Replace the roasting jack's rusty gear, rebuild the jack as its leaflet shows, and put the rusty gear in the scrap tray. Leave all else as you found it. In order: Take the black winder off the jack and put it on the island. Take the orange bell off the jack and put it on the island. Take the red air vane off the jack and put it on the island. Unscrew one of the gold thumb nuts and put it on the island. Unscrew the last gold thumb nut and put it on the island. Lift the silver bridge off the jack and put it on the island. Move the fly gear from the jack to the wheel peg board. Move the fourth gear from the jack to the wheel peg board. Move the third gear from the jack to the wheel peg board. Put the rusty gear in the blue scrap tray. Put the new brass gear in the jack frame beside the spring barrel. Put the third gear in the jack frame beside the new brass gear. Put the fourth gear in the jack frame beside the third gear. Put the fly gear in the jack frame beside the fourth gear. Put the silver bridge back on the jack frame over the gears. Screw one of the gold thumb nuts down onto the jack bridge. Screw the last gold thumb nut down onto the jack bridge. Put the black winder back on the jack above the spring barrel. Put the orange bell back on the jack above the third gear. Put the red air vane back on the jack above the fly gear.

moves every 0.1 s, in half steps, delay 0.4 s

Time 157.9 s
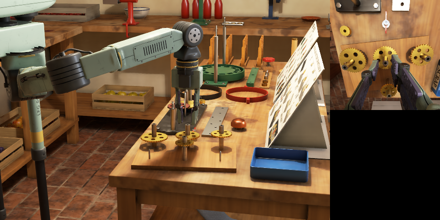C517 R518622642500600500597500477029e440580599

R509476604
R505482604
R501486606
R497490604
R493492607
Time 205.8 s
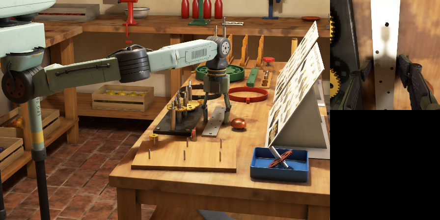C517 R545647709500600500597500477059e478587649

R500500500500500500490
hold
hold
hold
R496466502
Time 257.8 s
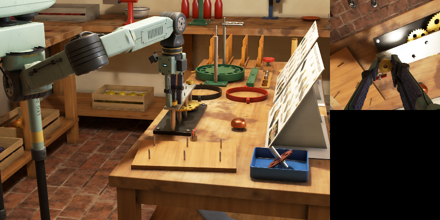C517 R507622681500600500565500576027e450571611

R502500496500612500500e500502498
R502500496498610500500e504508498
R500500496498612500500e502502500
R500500496498612500500e498494502
R500500496498612500500e500500500
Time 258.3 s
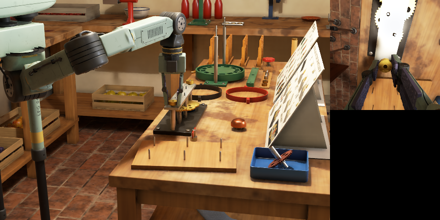C517 R507622681500600501599500484027e450570612

R500500496500610502500e500500500
R498500496500610502500e500504498
R498500496498612500500e496494500
R498498496498610502500e500500500
R498498496500612502500e500498500
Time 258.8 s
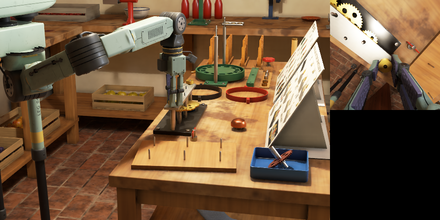C517 R508622681500600500537500407027e450571611

R498498498500610502500e502508498
R498498498498610500500e500500500
R498498498500612500500e500500500
R498498498500612502500e498496500
R498498498500612502500
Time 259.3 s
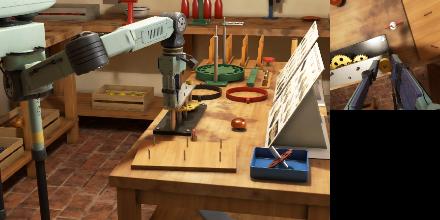C517 R508622681500600500440500420027e450571611

R498498500500602502500e490472507
R498498500500566502500
hold
hold
hold
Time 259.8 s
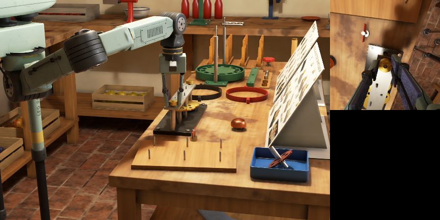C517 R508622681500600500401500510027e449569612

R498498500500500502515
R498498500500500500510
hold
hold
R502500500500476502500
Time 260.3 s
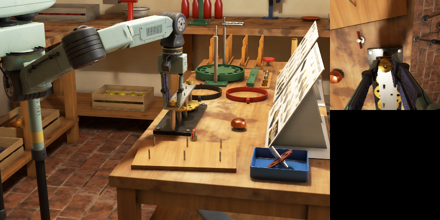C517 R508622681500600500404500529028e448567612

R500500500500432502500
R500502500500400500500
R500502500500392498500e516540493
R500500500500388500500
R500500500500390500500
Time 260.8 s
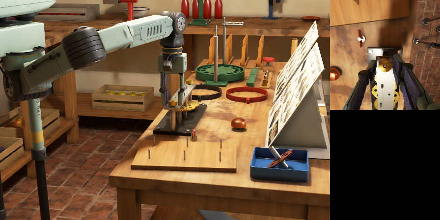C517 R507622681500600500401500516038e449567612

R500500500500390500500
R500500502500388500500
R500500500500392500500e502504502
R500500500500388500500
R500500500500390500500e498496500
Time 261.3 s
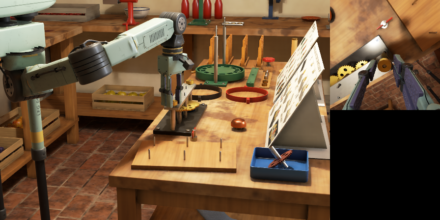C517 R507622681500600500435500424038e452577610

R500500500500388500500e500498500
R500500498500390498500
R500500500500390500500e498498498
R500502500500390500500
R500498500500388500500e500500500
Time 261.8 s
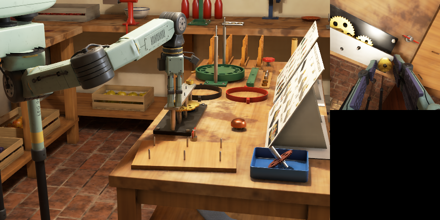C517 R507622681499600500530500405038e454580611

R500500500500388500500e498494500
R500500500500390500500
R500500500500390500500e496492500
R500500500500390500500
R500500500500390500500e500500500
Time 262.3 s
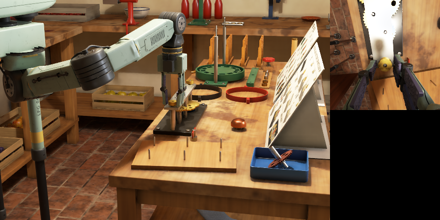C517 R507622681500600500597500477038e454581610

R500500500500390500500e500498500
R500500500500388500500
R500500500500390500500e500496502
R500502500500390500500e498492502
R500500500500388500500
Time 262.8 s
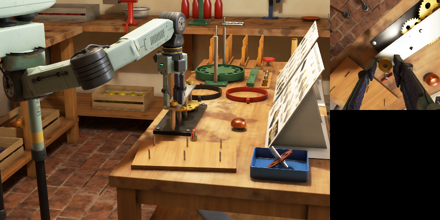C517 R507622681500600500570500571038e454580610

R500500500500388500500
R500500500500390500500e500498500
R500500500500416500500
R500498500500458500500
hold
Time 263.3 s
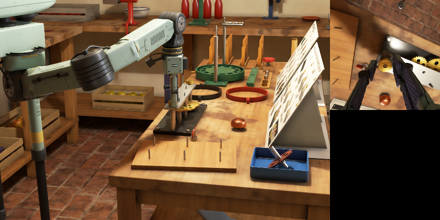C517 R507622681500600500474500597038e454581610

hold
R500500500500502500463
hold
hold
hold
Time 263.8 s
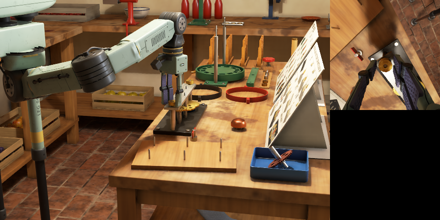C517 R507622681500600500432499573038e454582610

hold
hold
hold
hold
R500500500500524500500
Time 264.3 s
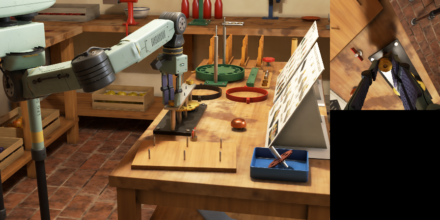C517 R507622681500600500432499573028e455582610

R500500500498568500500
R500500500498598500500e486464501
R500500500500608500500
R500500500500612500500
R500500500500612500500
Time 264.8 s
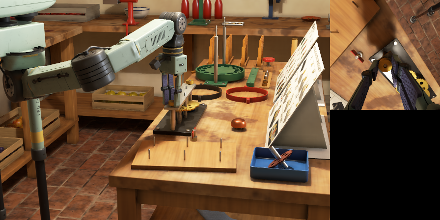C517 R507622681500600500443500582028e454581610

R500500500500610500500e488472505
R500500500498608500500e496490502
R500500500498612500500e500500500
R500500500500612500500e502504500
R500500498500612500500e498494502
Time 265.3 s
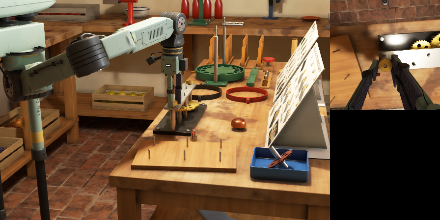C517 R507622681500600500539500592028e451572611

R502498498500610500500e500500500
R502498498500608500500e500498500
R502498498500610500500e504506500
R500498498498612500500
R500498498500610500500e500500502
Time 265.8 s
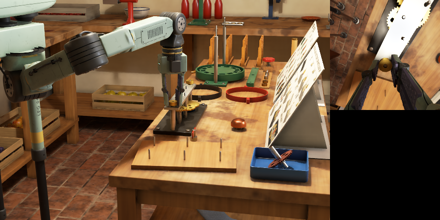C517 R507622681500600500599500514028e450571611

R500498498500612500500e500500500
R500498498500610502500e504508500
R500498498500612502500e500500500
R500498496500612500500e498496500
R500498496500610500500e500498500
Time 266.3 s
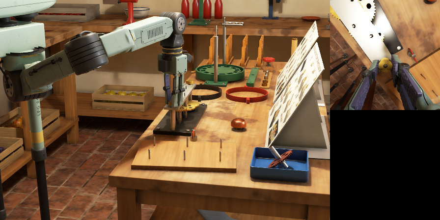C517 R507622681500600500563500423028e450571611

R500498496500610500500e500502500
R500498498500608500500e502504500
R500498498500610502500e498494502
R498498498500612502500e500500500
R498498498498612500500e498496500
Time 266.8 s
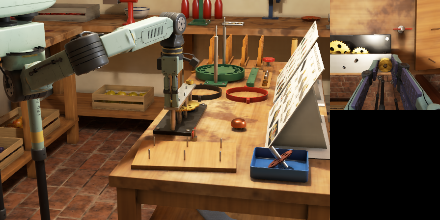C517 R508622681500600500466500406028e450571611

R498498498498610500500e500500500
R498498498500610502500e498496500
R498498498500586502500
R498498498500544500500
hold
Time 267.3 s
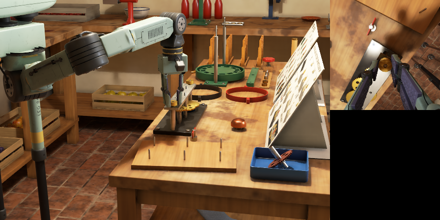C517 R508623681500600500402500480028e450571611

hold
R498498498500498500515
R498498498500498502510
hold
hold
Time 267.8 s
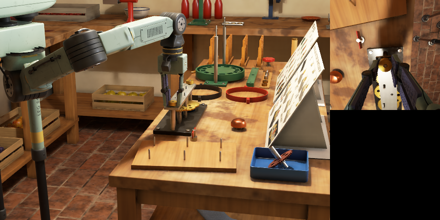C517 R508623681500600500405500530028e449569612

R500500502500492500500
R500500502500454498500
R500500500500414498500e514534495
R500500498500394500500
R500500500500388500500
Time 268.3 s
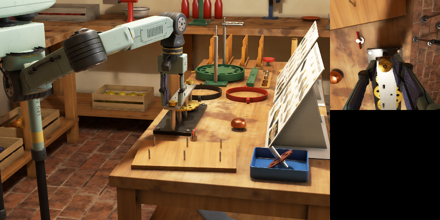C517 R507622681499600500404499529038e449569612

R500500502500388500500
R500500502500388500500
R500500500500390500500e504508500
R500500500500388500500
R500500498500390500500e502506500
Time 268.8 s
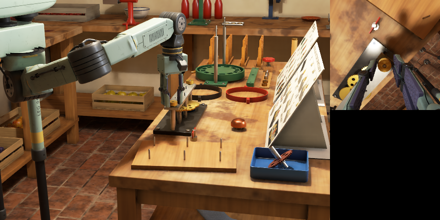C517 R507622681500600500415500448038e452576610

R500502500500390500500e498494500
R500500500500388498500
R500498500500388498500e500500500
R500500500500390500500e498498500
R500500500500392500500e500500500
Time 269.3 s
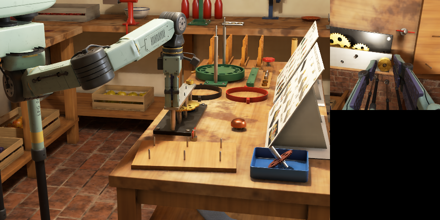C517 R507622681499600500500500400038e454580611

R500500500500390500500e498494500
R500500500500390500500
R500500500500390500500e500500500
R500500500500388500500e498496500
R500500498500390500500
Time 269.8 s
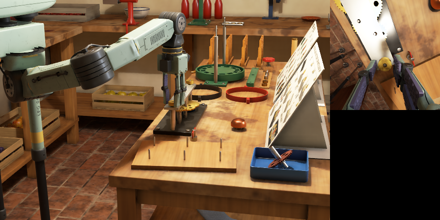C517 R507622681500600500586500449038e454580610

R500500500500390500500e500500500
R500502500500388500500e500496502
R500500500500390500500e502504500
R500500500500392500500e500496502
R500500500500388500500
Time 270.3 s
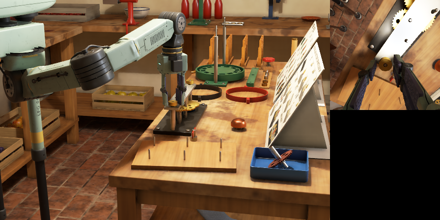C517 R507622681500600500588500547038e454581610

R500500500500390500500e496490500
R500500500500390500500
R500498500500390500500
R500500500500398500500e510522501
R500502500500434500500
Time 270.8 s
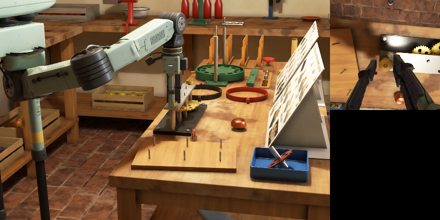C517 R507622681500600500505500600038e454581610

hold
hold
R500500500500500500463
hold
hold
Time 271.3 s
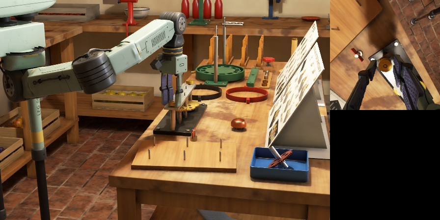C517 R507622681500600500432500573038e455583610

hold
hold
hold
R502500500500508500500
R502500500500546500500
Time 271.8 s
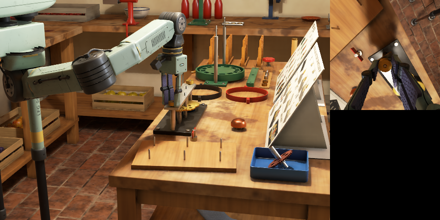C517 R507622681500600500432500573028e455583610

R502500500500586500500
R502500500500606500500
R502500500498608500500
R502500498498608500500
R502500498500608500500
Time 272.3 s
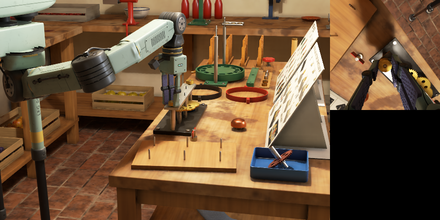C517 R507622681500600500450500587027e455582610

R502500498498612500500
R502500498498610500500e490476505
R502500498498612500500e494488502
R502498496498610500500e500500500
R500498496498610500500e502500500
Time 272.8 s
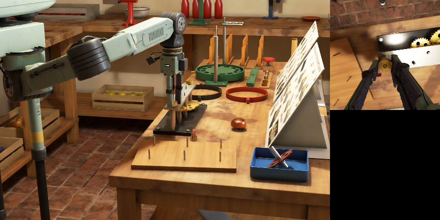C517 R507622681500600501545500589027e452574611

R500498496498612500500e498492502
R500498496500610502500e500498502
R500498496500608502500
R500498496498610502500e502500502
R498498496498610502500e502502500
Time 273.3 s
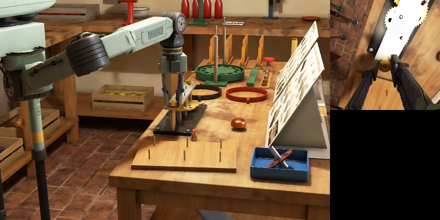C517 R507622681500600500600500509027e451572611

R498498496500612502500e504510498
R498498496500612500500e498498500
R498498498500610502500e500500500
R498498498500604502500e500500500
R498498498500568500500
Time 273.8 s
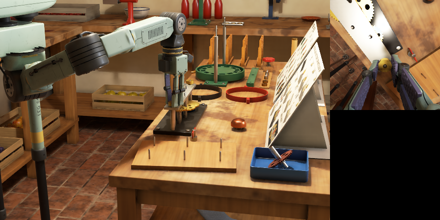C517 R508622681500600500561500421027e450571611

R500498496498528500500
hold
hold
R500498496500502500515
hold
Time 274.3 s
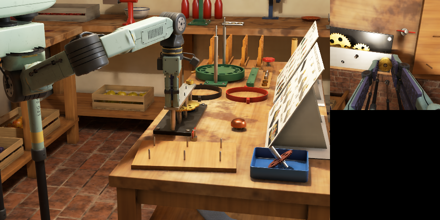C517 R507622681500600501488501401028e450571611

hold
hold
hold
hold
R500496500
